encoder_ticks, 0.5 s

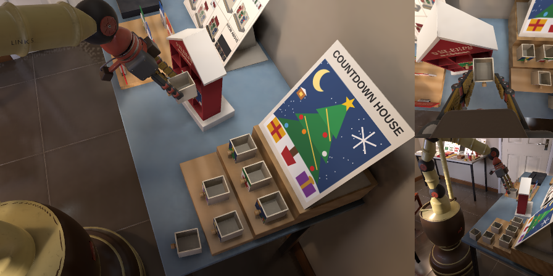R joints -26 -7 22 100 -15 40 31, 576 219 996, 46 4 -89, 9 -100 0, 51. Torso joints 24. Base. Camera 474 -325 1639, 18 48 -86, 94 -35 0
1748,1969,2300,3186,1874,2498,2398,51,24,0,0,2048

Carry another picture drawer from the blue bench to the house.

1759,2009,2291,3149,1905,2511,2344,41,24,0,0,2048
